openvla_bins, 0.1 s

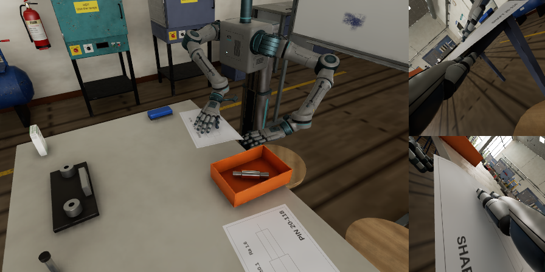R 28 -29 1148, -16 91 37, -31 32 -90, 25, tips 56 104 74, 27 138 93, 6 149 98, -17 142 93, -40 120 81. L 245 53 1111, -33 79 52, 93 20 29, 25, tips 56 -104 74, 27 -140 92, 5 -149 97, -18 -142 92, -39 -120 81. Camera 1492, -2 -81 -59

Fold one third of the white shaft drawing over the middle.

128 130 129 128 128 128 64 128 128 128 127 128 128 128 128 128 128 128 128 128 128 128 128 128 128 128 128 128 71 128 128 128 128 128 128 128 128 128 128 128 128 128 128 128
